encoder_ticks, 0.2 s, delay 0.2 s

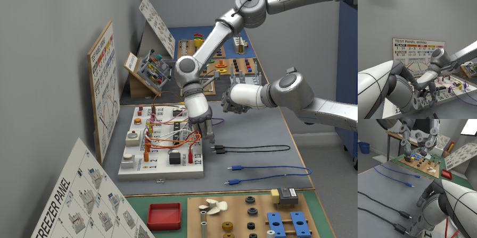R joints 82 16 -115 48 -14 49 104, 624 101 47, -26 0 -96, 0 100 0, 12, tips 16 30 123, 18 71 124, 7 47 80, -11 43 71. L joints 18 64 -48 126 -4 -24 103, 561 165 170, 25 -67 -70, -93 4 -37, 11, tips 15 -32 134, 17 -71 135, 7 -47 80, -11 -43 71. Torso joints 802. Base. Camera 663 1783 734, 3 -94 -34, -100 -2 -5
2983,2233,735,2595,1891,2611,3227,12,16,30,123,18,71,124,7,47,80,-11,43,71,2253,2772,1498,3479,2001,1771,3220,11,15,-32,134,17,-71,135,7,-47,80,-11,-43,71,802,0,0,2048

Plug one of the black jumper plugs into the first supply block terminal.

2979,2236,737,2606,1887,2596,3225,11,16,31,123,18,70,124,7,47,79,-11,43,71,2249,2770,1500,3477,2000,1775,3220,11,15,-31,134,17,-70,135,7,-47,80,-11,-44,70,802,0,0,2048
